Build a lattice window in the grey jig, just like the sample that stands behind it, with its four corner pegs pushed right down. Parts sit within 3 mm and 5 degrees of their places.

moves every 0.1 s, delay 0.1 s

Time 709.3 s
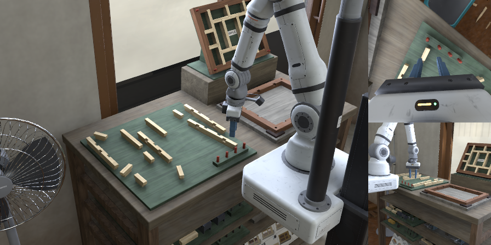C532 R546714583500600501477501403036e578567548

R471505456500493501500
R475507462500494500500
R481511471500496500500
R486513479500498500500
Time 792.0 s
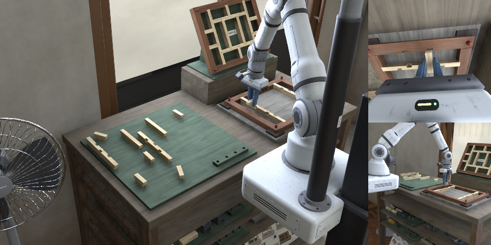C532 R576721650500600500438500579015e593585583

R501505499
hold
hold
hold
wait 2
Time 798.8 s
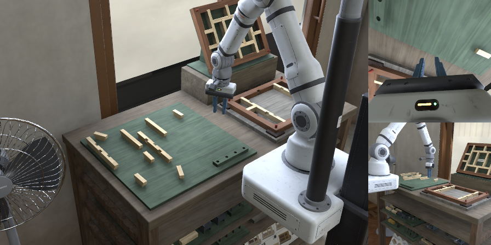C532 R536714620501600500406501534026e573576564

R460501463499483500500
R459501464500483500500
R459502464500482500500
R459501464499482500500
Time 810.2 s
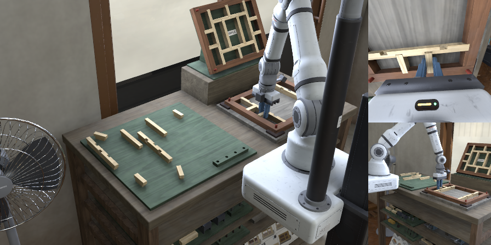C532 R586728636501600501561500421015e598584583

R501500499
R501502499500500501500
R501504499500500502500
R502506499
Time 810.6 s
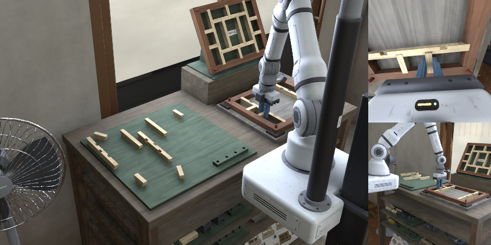C532 R586728636501600501561500421015e598584583

R502506499
R501504499
R501502499
hold
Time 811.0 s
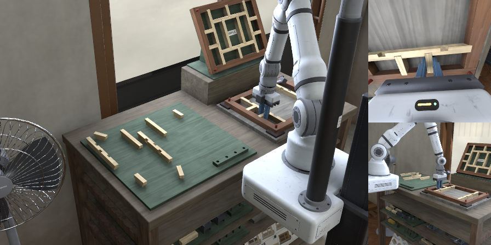C532 R587730637500600501561501421015e598585584

hold
R501501499500500500514
R501501499500500500508
hold
hold
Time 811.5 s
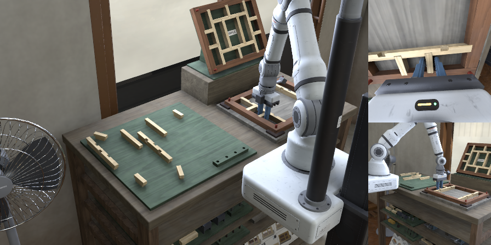C532 R586730637500600501561500420023e598585584

hold
hold
R501493499
R500484499
R496474497500501501503
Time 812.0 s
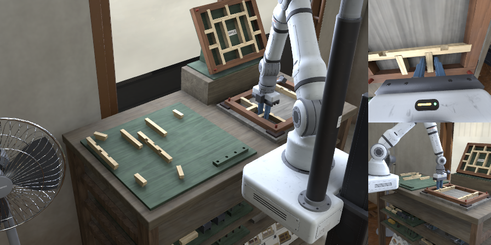C532 R586728637500600501561500420023e598584583

R488470494500503501500
R474473488500507501500
R460479482499511501500
R452487480499513500500
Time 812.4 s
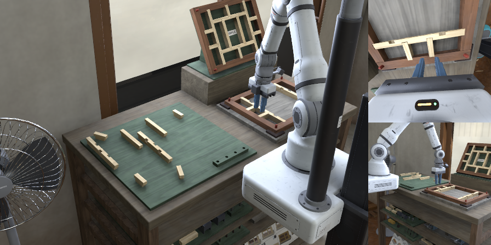C532 R578717633500600501555501416026e596577574

R450493479500514500500
R450498478500515501500
R450499478500515501500
R450500478500514501500
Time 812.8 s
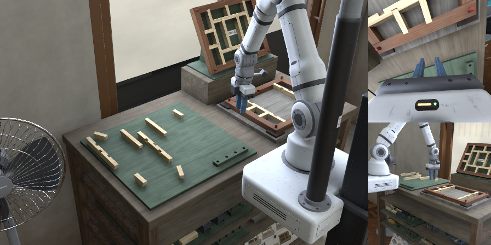C532 R557714624500600501536501407026e586574567

R450500478500514501500
R450500477499515500500
R450500477499515500500
R450501476500514500500
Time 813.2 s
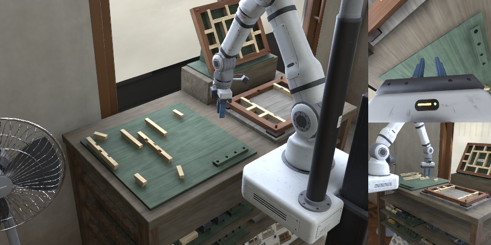C532 R536714615500600500516500401026e575574562

R451502476500514500500
R452502475500515500500
R452501475499515500500
R453501475499515500500
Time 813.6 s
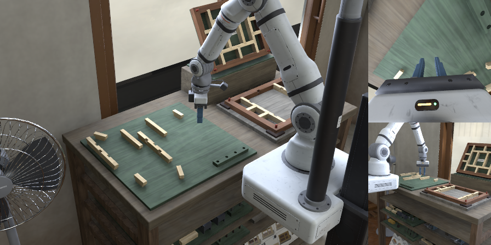C532 R515714606500600501495501400026e564577557

R453502476500515500500
R454503475500514499500
R454504474499514499500
R455504474499515499500
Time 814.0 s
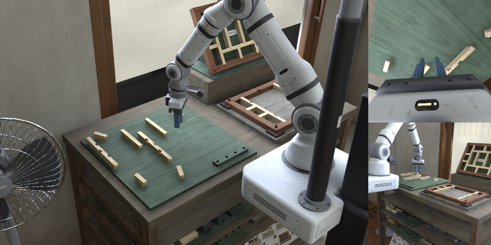C532 R494714597501600501475501403026e553581552

R457504474500515499500
R458505474500514498500
R459506473499514498500
R460507473499515498500
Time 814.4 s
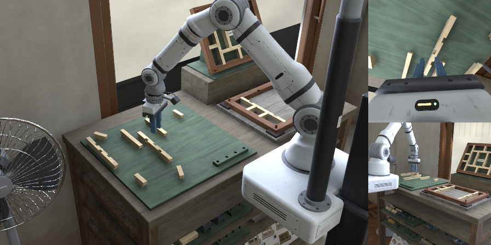C532 R473714589501600501455501411026e542587548

R463509472499515497500
R465511471500514496500
R468514470499514495500
R472519470499514495500
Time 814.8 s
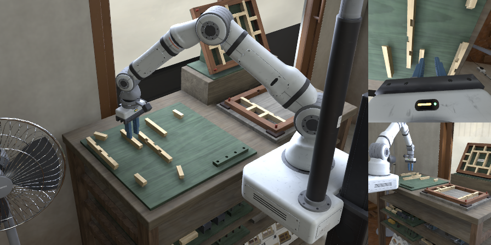C532 R452714580501600501437501422026e532596543

R478525470499514494500
R487532471499512492500
R498538473498510491500
R514544479498506491500
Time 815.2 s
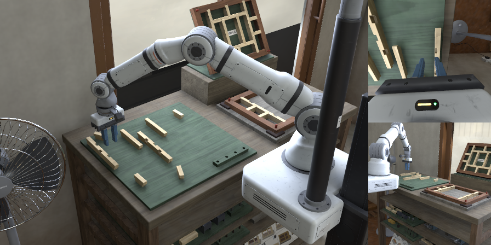C532 R433717572502600501424502435026e521610539

R529548484498503490500
R537546487
R539541487
R540536487
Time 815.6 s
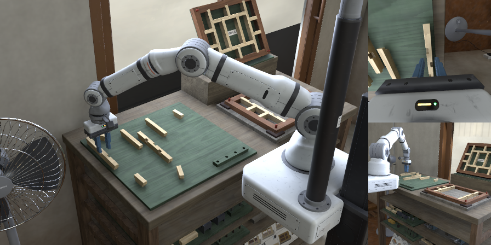C532 R428723570501600501421501439026e516619538

R541533486
hold
hold
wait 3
R542532486
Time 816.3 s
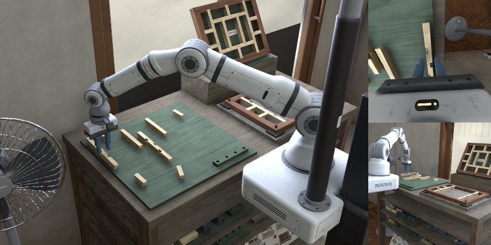C532 R428724570501600501421501439026e516619538

hold
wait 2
R541535485
R542539485497500490500
R542544486
